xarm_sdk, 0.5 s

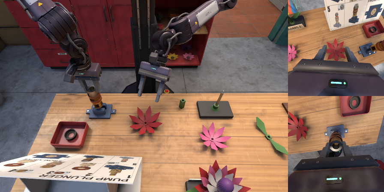R 450 -247 169, -1 0 -100, -16 -99 0, 40. L 516 -19 177, 56 -31 -77, -47 -88 0, 61. Base. Camera 927 -45 678, -64 1 -77, 6 100 -4
right.set_servo_cartesian([449.7, -247.0, 169.2, -179.9, 0.3, -9.0])
right.set_gripper_position(308)
left.set_servo_cartesian([516.1, -18.6, 177.4, 179.8, -39.9, -28.2])
left.set_gripper_position(475)
base.move(0.0, 0.0, 0.0)

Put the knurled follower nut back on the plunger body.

right.set_servo_cartesian([450.0, -247.4, 166.1, -180.2, -0.1, -69.4])
right.set_gripper_position(231)
left.set_servo_cartesian([516.8, -18.4, 177.3, 179.8, -39.9, -28.1])
base.move(0.1, 0.1, 0.0)
